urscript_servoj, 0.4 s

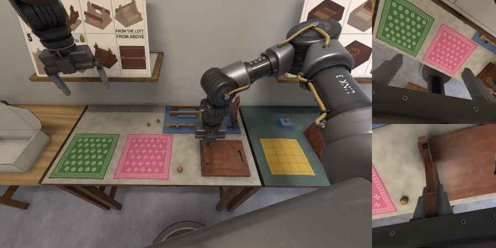R joints 99 28 -113 123 -70 -4 18, 429 -194 113, 0 0 -100, -27 -96 0, 12. L joints 123 15 -115 76 -83 34 146, 592 183 351, 0 0 -100, 0 -100 0, 110. Torso joints 754. Base. Head -15 50. Camera 127 -21 646, 62 -17 -77, -26 -97 0
servoj([1.7287, 0.4846, -1.9794, 2.1428, -1.2145, -0.0628, 0.3165]) # right
rq_move(227) # right
servoj([2.1381, 0.2545, -2.0017, 1.3217, -1.4573, 0.5955, 2.5511]) # left
rq_move(0) # left
set_torso([0.754])
set_base([0.000, 0.000, 0.0000])
set_head([-0.2620, 0.8724])

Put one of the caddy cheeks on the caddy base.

servoj([1.7297, 0.4859, -1.9810, 2.1485, -1.2185, -0.0669, 0.3204]) # right
rq_move(255) # right
servoj([2.1380, 0.2561, -2.0006, 1.3251, -1.4567, 0.5938, 2.5538]) # left
set_torso([0.755])
set_base([0.000, 0.000, -0.0004])
set_head([-0.2609, 0.8713])
